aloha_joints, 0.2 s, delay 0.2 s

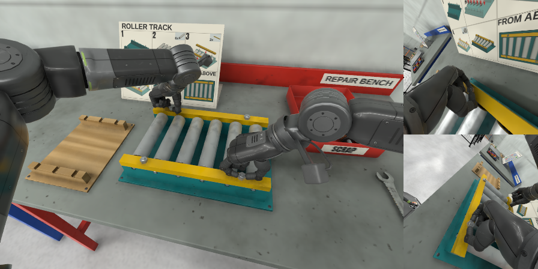R joints 109 37 -98 112 107 -49 -18, 417 -12 68, -1 0 -100, 3 100 0, 4, tips 17 32 106, 18 60 108, 7 43 72, -10 40 64, -21 39 58. L joints 116 26 -115 78 73 -88 109, 637 233 67, 0 0 -100, -53 -85 0, 4, tips 17 -32 106, 18 -59 108, 7 -43 71, -10 -40 64, -21 -39 57. Torso joints 183. Base. Camera 162 19 458, 69 16 -71, 20 -98 -3
[2.029, 0.461, -2.002, 1.367, 1.269, -1.540, 1.909, 0.05, 0.017, -0.032, 0.106, 0.018, -0.059, 0.108, 0.007, -0.043, 0.071, -0.010, -0.040, 0.064, -0.021, -0.039, 0.057, 1.896, 0.644, -1.707, 1.958, 1.870, -0.861, -0.317, 0.05, 0.017, 0.032, 0.106, 0.018, 0.060, 0.108, 0.007, 0.043, 0.072, -0.010, 0.040, 0.064, -0.021, 0.039, 0.058, 0.183, 0.000, 0.000, 0.000]

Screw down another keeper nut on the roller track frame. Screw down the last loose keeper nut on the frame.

[2.040, 0.593, -1.998, 1.512, 1.180, -1.318, 1.612, 0.00, 0.018, -0.037, 0.104, 0.019, -0.053, 0.105, 0.007, -0.043, 0.067, -0.010, -0.040, 0.059, -0.020, -0.040, 0.055, 2.001, 0.656, -1.827, 2.111, 1.477, -0.769, 0.389, 0.00, 0.018, 0.037, 0.104, 0.019, 0.054, 0.105, 0.007, 0.043, 0.067, -0.010, 0.040, 0.060, -0.021, 0.039, 0.054, 0.186, 0.000, 0.000, 0.000]
